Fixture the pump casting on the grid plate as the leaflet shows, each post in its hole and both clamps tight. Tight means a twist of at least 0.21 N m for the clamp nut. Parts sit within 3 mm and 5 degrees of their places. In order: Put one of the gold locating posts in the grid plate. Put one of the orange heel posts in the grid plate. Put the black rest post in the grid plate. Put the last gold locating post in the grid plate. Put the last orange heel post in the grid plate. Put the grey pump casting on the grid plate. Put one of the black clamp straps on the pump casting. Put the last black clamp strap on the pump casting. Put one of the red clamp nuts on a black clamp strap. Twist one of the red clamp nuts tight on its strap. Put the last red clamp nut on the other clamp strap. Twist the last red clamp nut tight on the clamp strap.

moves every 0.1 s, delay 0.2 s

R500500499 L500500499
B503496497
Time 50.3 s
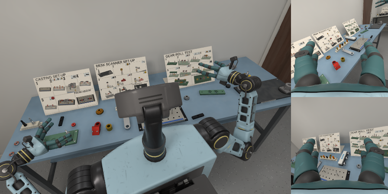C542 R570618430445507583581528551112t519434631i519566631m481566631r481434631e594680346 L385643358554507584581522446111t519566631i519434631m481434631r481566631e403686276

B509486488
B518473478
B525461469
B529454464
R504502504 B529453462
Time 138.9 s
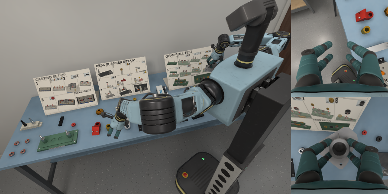C542 R610667511498595530594492532033t519475631i519525631m481524631r481476631e687613478 L439673374454588505511500599033t519525631i519475631m481475631r481525631e499580318

R438505457491461497500i501479493m502482494r502519494e449527533
R438505457491460499500i502479493m502482494r502519494e445524529
R438505457491460500500i502479493m502482494r502519494
R439505457492460501500i502479493m502482494r502519494
R439505457492460503500i502479493m502482494r502519494
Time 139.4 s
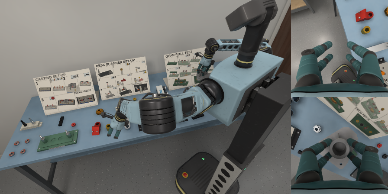C542 R586670494492599514565494576033t519475631i519525631m481524631r481476631e668625491 L439673374454588505511500599033t519525631i519475631m481475631r481525631e499580318

R439505456493461504500i502479493m502482494r502519494
R439505456493461505500i502479493m502482494r502519494
R439505457494461507500i502479493m502482494r502519494
R439506457495461508500i502479493m502482494r502519494
R439506458495461510500i502479493m502482494r502519494
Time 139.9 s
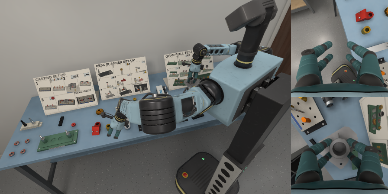C542 R562673476486599498516504599033t519475631i519525631m481524631r481476631e644633496 L439673374454588505511500599033t519525631i519475631m481475631r481525631e499580318

R439506457496461511500i502479493m502482494r502519494
R439506458496461512500i502479493m502482494r502519494
R440506458497462513500i502479493m502482494r502519494
R440507458497463514500i502479493m502482494r502519494
R440509459498465515500i502479493m502482494r502519494
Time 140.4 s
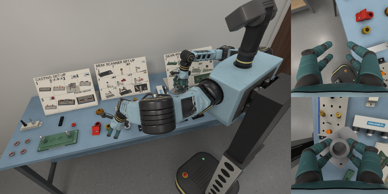C542 R538676458480596483463509593033t519475631i519525631m481524631r481476631e622637494 L439673374454588505511500599033t519525631i519475631m481475631r481525631e499580318

R442512460498470514500i502479493m502482494r502519494
R446514463499476512500i502479493m502482494r502519494
R455517468499483509500i502479493m502482494r502519494
R465520475499489507500i502479493m502482494r502519494
R479525485499494505500i502479493m502482494r502519494
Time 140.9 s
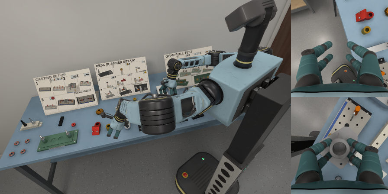C542 R515681441476592470427503568033t519475631i519525631m481524631r481476631e602639484 L439673374454588505511500599033t519525631i519475631m481475631r481525631e499580318

R490530492500497503500i502479493m502482494r502519494
R497533498500499502500i502479493m502482494r502519494
R500532501i502479493m502482494r502519494
R501522501i502479493m502482494r502519494
Ri502479493m502482494r502519494
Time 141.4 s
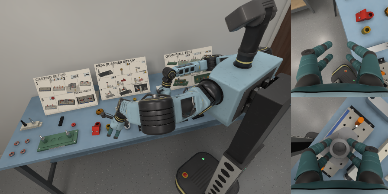C542 R508690436474591467421500562033t519475631i519525631m481524631r481476631e595643477 L439673374454588505511500599033t519525631i519475631m481475631r481525631e499580318

R502504500i502479493m502482494r502519494
Ri502479493m502482494r502519494
R502499500i502479493m502482494r502519494
Ri502479493m502482494r502519494
Ri502479493m502482494r502519494
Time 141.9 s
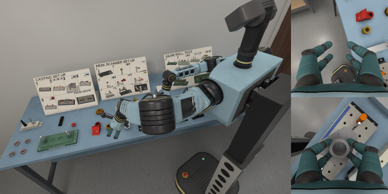C542 R508696436474591467422500562033t519475631i519525631m481524631r481476631e596645476 L439673374454588505511500599033t519525631i519475631m481475631r481525631e499580318

Ri502479493m502482494r502519494
R502498500i502479493m502482494r502519494
Ri502479493m502482494r502519494
Ri502479493m502482494r502519494
Ri502479493m502482494r502519494
Ri502479493m502482494r502519494
Ri502479493m502482494r502519494
Ri502479493m502482494r502519494
Ri502479493m502482494r502519494
R501498499503499498500i502479493m502482494r502519494
R500497498506499495500i502479493m502482494r502519494
R499498498507499494500i502479493m502482494r502519494
R499500498i502479492m502482494r502519494
R500502499i502479492m502482494r502519494
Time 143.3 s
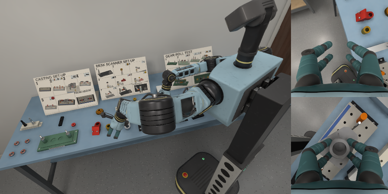C542 R508696436475591468421500562033t519475631i519525631m481524631r481476631e595644476 L439673374454588505511500599033t519525631i519475631m481475631r481525631e499580318

R502505499i502479493m502482494r502519494
R502507499i502479493m502482494r502519494e499506495
R502508500i502479493m502481494r502519494
R502508500i502479493m502481494r502519494
R502508500i502479493m502482494r502519494
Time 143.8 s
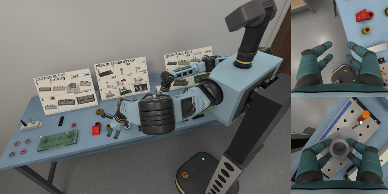C542 R507698436479594473421500561033t519475631i519525631m481524631r481476631e592643474 L439673374454588505511500599033t519525631i519475631m481475631r481525631e499580318

R502506499i502479493m502482494r502519494
Ri502479493m502482494r502519494
Ri502479493m502482494r502519494
Ri502479493m502482494r502519494
Ri502479493m502482494r502519494
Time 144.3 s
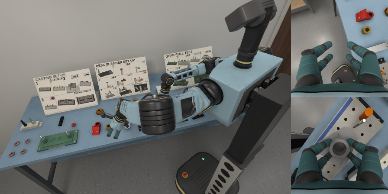C542 R507701436479594473421500561033t519475631i519525631m481524631r481476631e592645473 L439673374454588505511500599033t519525631i519475631m481475631r481525631e499580318

R501499500i502479493m502482494r502519494
Ri502479493m502482494r502519494
Ri502479493m502482494r502519494
Ri502479493m502482494r502519494
Ri502479493m502482494r502519494
R502499500i502479493m502482494r502519494
Ri502479493m502482494r502519494
R502500500i502479493m502482494r502519494
Ri502479493m502482494r502519494
Rt499512496i502479493m502482494r502519494
Ri502479493m502482494r502519494
Ri502479493m502482494r502519494
Ri502479493m502482494r502519494
Rt499508498i502486496m502488497r502512497
Rt500502499i500497499m500497499r500503499
R502499500t500499500i500502500m500502500r500498500
Rt500497500i500503500m500503500r500497500
Rt500494500i500505500m500506500r500494500
R501498500t500494500i500506500m500507500r500493500
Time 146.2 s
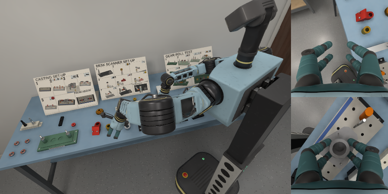C542 R507701436479594473421500561038t519473630i519527631m481526631r481474631e592645473 L439673374454588505511500599033t519525631i519475631m481475631r481525631e499580318

R501494499i500504500m500505500r500495500
R501484499
R501473499
R502463500
R503460500
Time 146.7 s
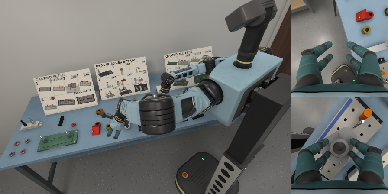C542 R507699436479594473421500561049t519467630i519532631m481532631r481468631e592644473 L439673374454588505511500599033t519525631i519475631m481475631r481525631e499580318

R508466499
R516477498502501502500
R529490498504505505500
R540500497507509509500
R549508495509513513500e547516522
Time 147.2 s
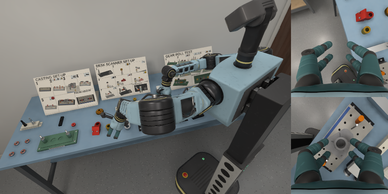C542 R509687436478594473421499562049t519467630i519532631m481532631r481468631e593640477 L439673374454588505511500599033t519525631i519475631m481475631r481525631e499580318

R555513494510516515500e552519518
R560516492510519515500e554522513
R565518492508521511500e552522507
R568519491505522504500
R569520492501521496500
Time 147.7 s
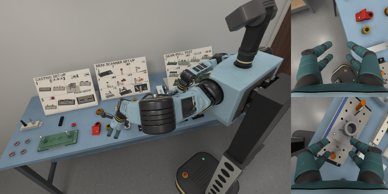C542 R526690435460591490435479573049t519467630i519533631m481532631r481468631e610645486 L439673374454588505511500599033t519525631i519475631m481475631r481525631e499580318

R565520493498520486500
R560520495496518479500
R553519496494516475500
R547518497494514473500
R544518497494513473500
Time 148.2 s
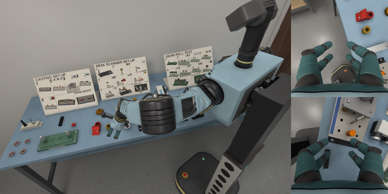C542 R551697434464593503456480587049t519467630i519533631m481532631r481468631e625652486 L439673374454588505511500599033t519525631i519475631m481475631r481525631e499580318

R540518497495510476500
R533520497497507482500
R524520498498504489500
R515514499
hold
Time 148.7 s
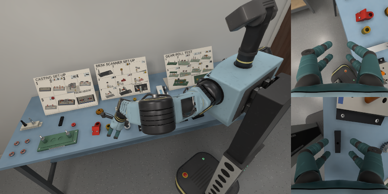C542 R569705433497600500468499595049t519467630i519533631m481532631r481468631e627654485 L439673374454588505511500599033t519525631i519475631m481475631r481525631e499580318

R504503499
hold
hold
hold
R501507500t500504500i500495500m500495500r500505500
R500515500
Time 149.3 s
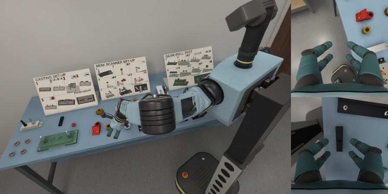C542 R572708433500600500469500595049t519467630i519533631m481532631r481468631e629655484 L439673374454588505511500599033t519525631i519475631m481475631r481525631e499580318

R500523499t500504500
R500526499t500504500i500495500m500496500r500504500
R501525499t500504500m500496500r500504500
R502521500t500504500
R502513500t500502500i500497500m500496500r500504500
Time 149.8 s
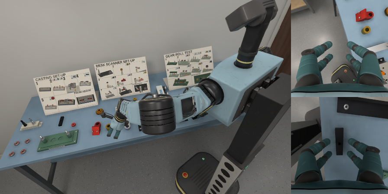C542 R572713433500600500469500595041t519471630i519528631m481528631r481472631e629656483 L439673374454588505511500599033t519525631i519475631m481475631r481525631e499580318

Rt500506499i500489498m500489498r500510498
R501502500t500502500i500496499m500496499r500504499
Rt500500501i500502501m500502501r500498501
Rm500505501
Rt500498501i500504501r500496501
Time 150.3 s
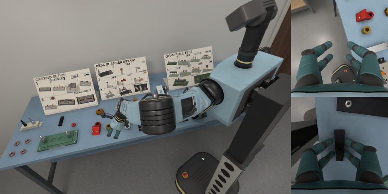C542 R572719433500600500469500595026t519478630i519520630m481520630r481480630e630658482 L439673374454588505511500599033t519525631i519475631m481475631r481525631e499580318

Rt500504500i500496500m500496500r500504500
R501501500t500505500m500496500
R501502500t500505500m500496500r500505500
Rt500505500i500496500m500496500r500505500
Rt500505500i500496500m500496500
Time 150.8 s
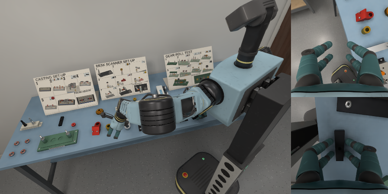C542 R572719433500600500469500595024t519480631i519520631m481520631r481480631e630658482 L439673374454588505511500599033t519525631i519475631m481475631r481525631e499580318

Rt500505500i500501500m500499500r500505500
Rt500502499i500496499m500497499r500504499
Rt500506497i500489496m500490496r500510496
Rt500510496i500482494m500483494r500515494
R501501500t500510496i500483494r500515494
R502498500i500484494m500484494e501502498
R502489500
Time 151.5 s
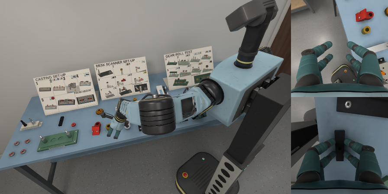C542 R571719433500600500469500595017t519484631i519517631m481517630r481484631e630658482 L439673374454588505511500599033t519525631i519475631m481475631r481525631e499580318

R502479500
R502472503501500500500
R503470508502501501500
R505472520505504503500
R508473533509507506500
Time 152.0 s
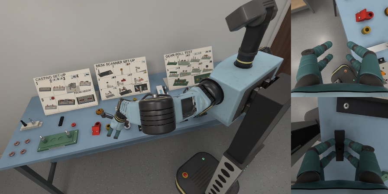C542 R572714433500600500469500595017t519484630i519517631m481517630r481484631e630657483 L439673374454588505511500599033t519525631i519475631m481475631r481525631e499580318

R511476545514511509500
R514479551518514512500
R515481557519516515500
R515483561519518516500
R516484565517519516500
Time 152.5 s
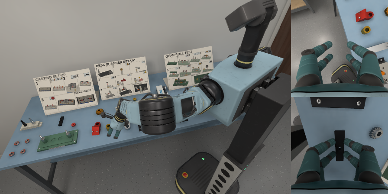C542 R574705446491599512479486597017t519484630i519517631m481517630r481484631e637651488 L439673374454588505511500599033t519525631i519475631m481475631r481525631e499580318

R516484568514519516500
R516485570511519515500
R516485571507519514500
R516485572503519512500
R517485572499519510500
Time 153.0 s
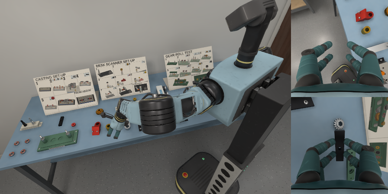C542 R578698475476590537511465593017t519484630i519517631m481517630r481484631e656641491 L439673374454588505511500599033t519525631i519475631m481475631r481525631e499580318

R516485571496518508500
R516485570494516507500
R514485565495513505500
R512486556496509504500
R509490538
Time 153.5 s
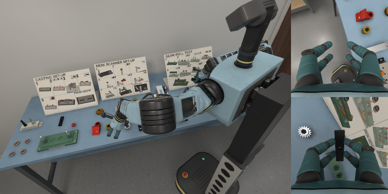C542 R582693500475588540535470589017t519484630i519517631m481517630r481484631e670629489 L439673374454588505511500599033t519525631i519475631m481475631r481525631e499580318

R505494520
R503497508
hold
hold
hold
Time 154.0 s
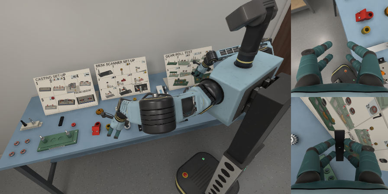C542 R585690515475589539543474587017t519484630i519517631m481517630r481484631e673626488 L439673374454588505511500599033t519525631i519475631m481475631r481525631e499580318

R501499499
hold
hold
R500499498
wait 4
B500501499
B499505496
B497511492
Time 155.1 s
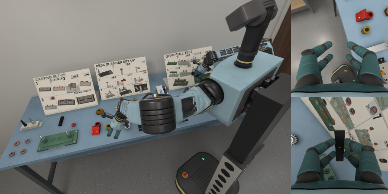C542 R585690515475589539543474586017t519484630i519517631m481517630r481484631e673626488 L439673374454588505511500599033t519525631i519475631m481475631r481525631e499580318

B495518487
B494524482
B493530478
B492535474
B490540470
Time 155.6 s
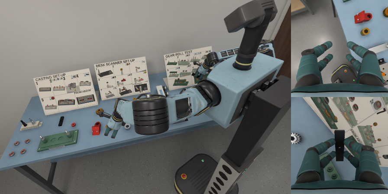C542 R586690510476589540546474585017t519484630i519517631m481517630r481484631e673626480 L435672375454588506514500599033t519525631i519475631m481475631r481525631e492580317

B489545467
B488550463
B488554460
B487557457
B487561455
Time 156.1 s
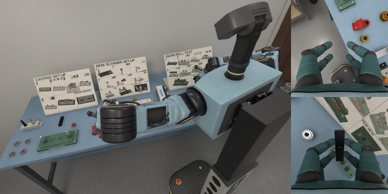C542 R585690494481589542556474579017t519484630i519517631m481517630r481484631e668626454 L420672376455588512525500597033t519525631i519475631m481475631r481525631e470580313

B486564453
B485566451
B485568449
B485569449
B485570449
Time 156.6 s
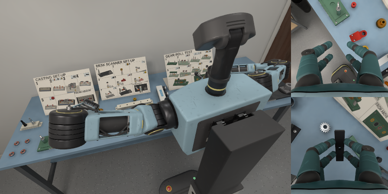C542 R580690471488589545568474569017t519484630i519517631m481517630r481484631e655626418 L398673383457588519541500591033t519525631i519475631m481475631r481525631e437580311

B485570448
B485569448
B485568449
B486567451
B486565452
